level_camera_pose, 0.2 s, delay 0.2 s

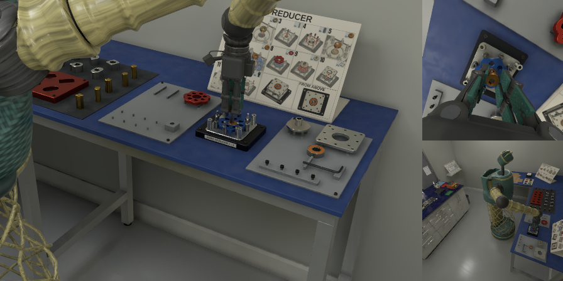R 87 636 1308, 0 100 0, 30 0 95, 24. Base. Camera 722, 2 50 87, 100 -5 0
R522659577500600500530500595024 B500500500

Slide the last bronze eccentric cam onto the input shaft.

R522667577500600500530500595000
